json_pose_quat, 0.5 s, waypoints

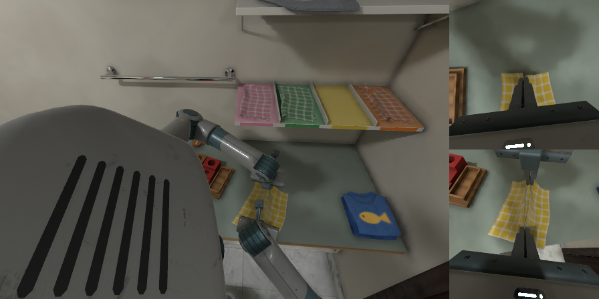R 430 130 61, 50 30 -82, 51 -86 0, 2. L 589 225 61, 38 14 -91, 50 -86 8, 3. Base. Camera 108 -82 834, 43 56 -71, 78 -63 -3
{"right": {"position": [0.430, 0.130, 0.061], "rotation": [0.081, -0.920, -0.250, -0.292], "gripper": 0.002}, "left": {"position": [0.589, 0.225, 0.061], "rotation": [0.017, -0.943, -0.260, -0.209], "gripper": 0.003}, "base": [0.000, 0.000, 0.000]}

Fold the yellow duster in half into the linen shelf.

{"right": {"position": [0.453, 0.116, 0.136], "rotation": [0.090, -0.912, -0.280, -0.287], "gripper": 0.000}, "left": {"position": [0.604, 0.219, 0.135], "rotation": [-0.062, -0.921, -0.307, -0.232]}, "base": [0.000, 0.000, -0.001]}
